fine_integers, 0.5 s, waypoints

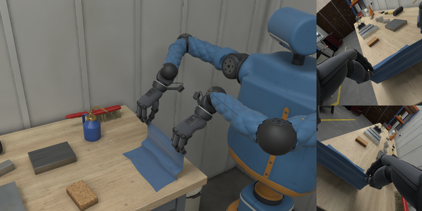R 403 -367 139, 1 -1 -100, 100 3 1, 0, tips 17 43 122, 24 56 124, 6 54 123, -13 51 121. L 400 -148 141, 3 -9 -100, -100 -1 -3, 0, tips 17 -44 122, 24 -56 125, 6 -54 124, -13 -51 121. Camera 951 518 742, -50 -74 -45, -84 54 3
40270,-36714,13883,21864,22437,13,0,1654,4265,12193,2431,5596,12391,560,5449,12320,-1296,5142,12113,40011,-14798,14068,21979,-21735,1344,0,1685,-4369,12171,2430,-5615,12491,560,-5399,12359,-1288,-5058,12103

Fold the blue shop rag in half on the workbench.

36825,-36863,11121,21836,22490,92,94,1897,5622,11641,2331,4636,12027,560,5223,12212,-1307,5169,12114,36764,-14853,11197,21928,-21666,1379,0,1923,-5753,11575,2336,-4468,12056,560,-5007,12164,-1297,-5051,12104
